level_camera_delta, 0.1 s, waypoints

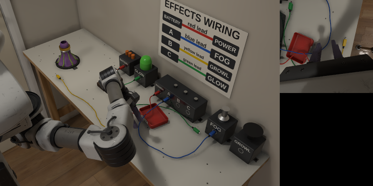R -15 834 757, 45 87 -23, -46 0 -89, 31. Base. Camera 923, 0 67 75, 100 1 0

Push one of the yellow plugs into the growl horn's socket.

R465538445499545500503 B500501500
